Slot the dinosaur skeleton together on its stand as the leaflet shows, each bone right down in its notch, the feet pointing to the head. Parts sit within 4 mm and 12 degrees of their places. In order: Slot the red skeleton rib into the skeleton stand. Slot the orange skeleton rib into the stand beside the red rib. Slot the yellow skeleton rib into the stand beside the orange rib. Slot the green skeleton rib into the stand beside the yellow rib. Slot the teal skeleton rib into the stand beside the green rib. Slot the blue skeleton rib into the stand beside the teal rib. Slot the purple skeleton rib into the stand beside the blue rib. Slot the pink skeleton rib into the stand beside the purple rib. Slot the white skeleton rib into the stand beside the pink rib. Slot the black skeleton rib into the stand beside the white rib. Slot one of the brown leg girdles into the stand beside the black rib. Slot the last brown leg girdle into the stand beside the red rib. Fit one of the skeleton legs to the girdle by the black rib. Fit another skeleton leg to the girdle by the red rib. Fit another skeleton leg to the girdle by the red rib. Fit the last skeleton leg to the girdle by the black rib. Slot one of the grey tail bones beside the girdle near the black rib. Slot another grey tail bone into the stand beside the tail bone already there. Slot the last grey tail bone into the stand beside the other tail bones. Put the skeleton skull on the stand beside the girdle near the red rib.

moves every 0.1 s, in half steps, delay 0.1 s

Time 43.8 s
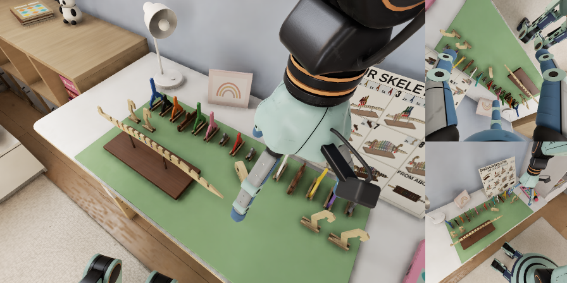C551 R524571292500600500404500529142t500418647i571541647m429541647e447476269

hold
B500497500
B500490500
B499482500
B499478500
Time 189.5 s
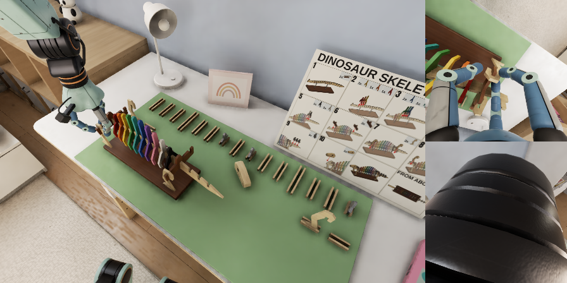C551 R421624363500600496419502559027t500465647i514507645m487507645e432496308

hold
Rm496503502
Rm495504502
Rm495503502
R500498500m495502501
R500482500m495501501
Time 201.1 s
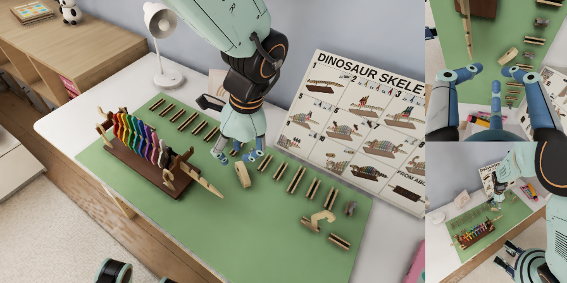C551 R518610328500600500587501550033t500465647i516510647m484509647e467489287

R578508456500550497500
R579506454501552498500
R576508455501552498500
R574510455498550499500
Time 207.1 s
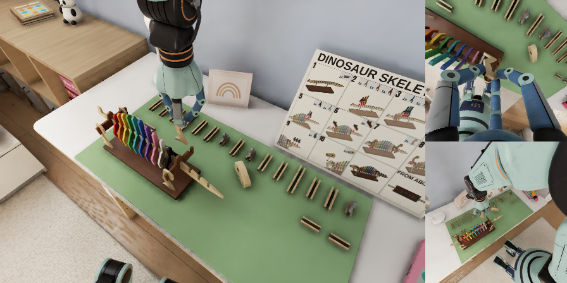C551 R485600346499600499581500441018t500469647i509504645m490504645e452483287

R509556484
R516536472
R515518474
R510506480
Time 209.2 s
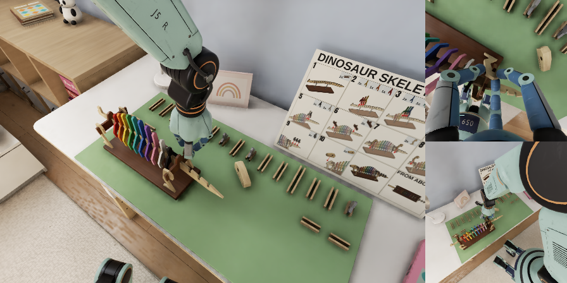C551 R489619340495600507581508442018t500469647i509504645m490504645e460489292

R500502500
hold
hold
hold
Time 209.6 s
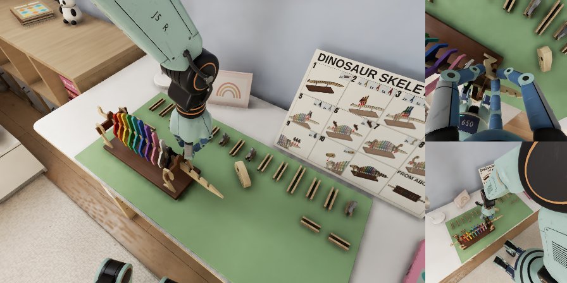C551 R489620340495600507581508442018t500469647i509504645m490504645e460489292

hold
R501506498
R501510498
R500510500498502499500
R500508500
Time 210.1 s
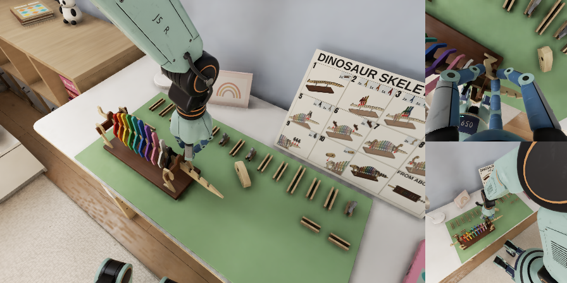C551 R489621339495600507581508442018t500469647i509504645m490504645e460489293

hold
hold
hold
Rt500495500i503501500m497501500
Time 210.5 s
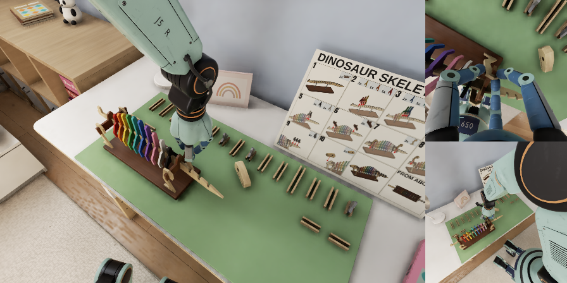C551 R489622339496600506580507441018t500469647i509504645m490504645e461490293

hold
Ri502502500m498502500
Ri502502500m498502500
Ri502502500m497503500
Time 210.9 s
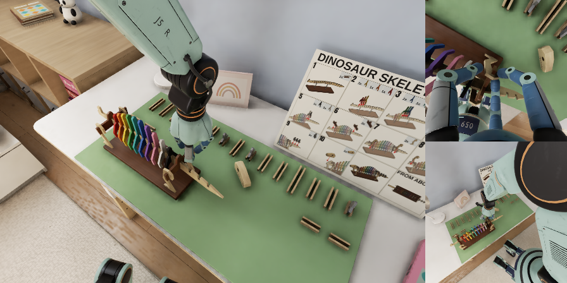C551 R489622339496600506580507441024t500465647i511505645m488505645e461490293

Ri504503501m496503501
Ri504503502m497503502
hold
hold
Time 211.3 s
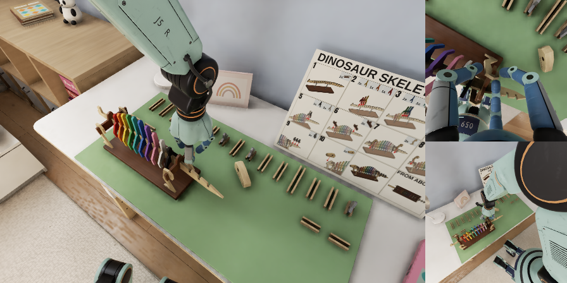C551 R489622339496600506580507441030t500464647i514508645m485508645e461490293

R500482500
R504464498500496500500
R525454494500478500500
R548454489501458498500
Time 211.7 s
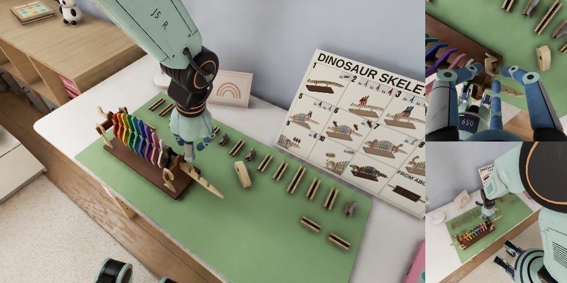C551 R489618339496600506581507442032t500464647i516509647m484510647e459488291

R566476485501444496500
R576502479501434496500
R581514478501428496500
R581514478502428494500
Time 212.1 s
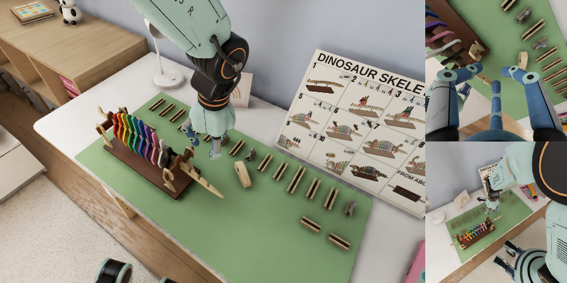C551 R503613336496600505597506478033t500464647i516509647m484510647e463488289

R580516477502430494500
R578518476501430496500
R581520478501428496500
R583518480502428494500
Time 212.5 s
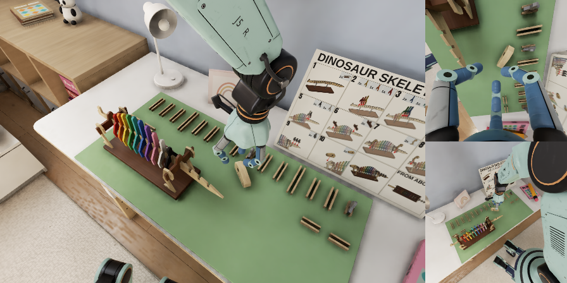C551 R520616331496600504595503532033t500464647i516509647m484510647e473493290

R581516478500428493500
R581516476499428494500
R580516477501428496500
R581518478501428496500
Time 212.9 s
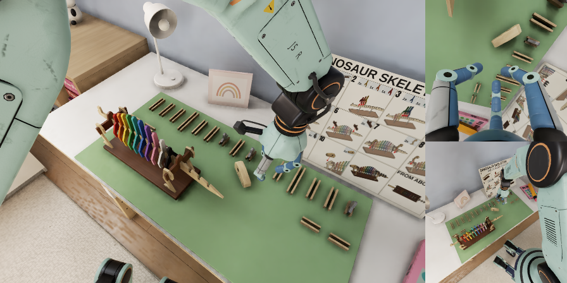C551 R538620326497600503564500577033t500464647i516509647m484510647e484501290

R580516477501430496500
R580516477501430496500
R581518478501428496500
R578518479500428497500
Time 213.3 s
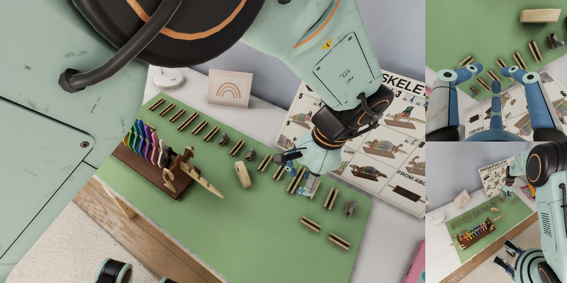C551 R554623321497600503521498598033t500464647i516509647m484510647e495510288

R578516479498430496500
R581514478499428494500
R581516478501428496500
R581518476500430497500
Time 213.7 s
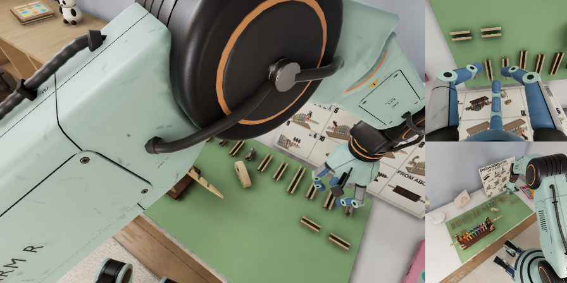C551 R574627316499600501461499592033t500464647i516509647m484510647e505522286

R573520480500436497500
R562520481500446497500
R538520489500468497500
R516520495501486498500
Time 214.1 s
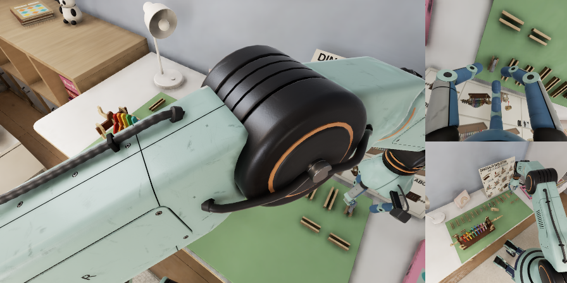C551 R590631311499600500423499563033t500464647i516509647m484510647e514538282

R503510500500496500500
hold
hold
hold
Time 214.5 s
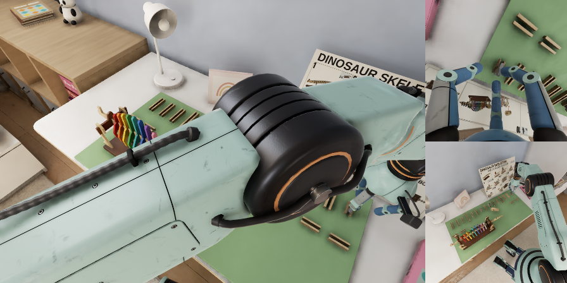C551 R592634310499600500419500558033t500464647i516509647m484510647e515543282

hold
R503510502t500512500i503502500m497501500
R502520504
R502526504t500506500i502501500m499501500
R502522501t500500499i496498498m504498498
